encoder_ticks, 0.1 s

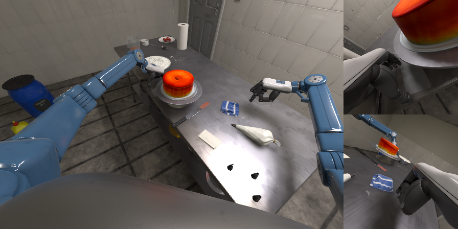R joints 51 31 -20 52 94 -85 -69, 880 -326 76, 4 41 -91, 35 85 40, 0, tips 30 62 114, 24 68 177, 9 62 105, -14 57 94, -32 55 85. L joints 62 35 -54 56 81 -61 -37, 943 321 29, 1 0 -100, -70 72 0, 122, tips 22 4 176, 30 -138 178, 6 -139 178, -18 -139 173, -40 -139 150. Torso joints 384. Camera 137 18 656, 65 16 -75, 23 -97 0
2631,2395,1826,2638,3118,1086,1258,0,30,62,114,24,68,177,9,62,105,-14,57,94,-32,55,85,2758,2443,1439,2691,2974,1349,1626,122,22,4,176,30,-138,178,6,-139,178,-18,-139,173,-40,-139,150,384

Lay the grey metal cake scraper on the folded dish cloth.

2631,2395,1826,2638,3118,1086,1258,0,30,62,114,24,68,177,9,62,106,-14,57,94,-32,55,85,2754,2443,1440,2693,2974,1352,1626,122,22,5,176,30,-139,178,6,-138,178,-18,-139,173,-40,-140,150,384
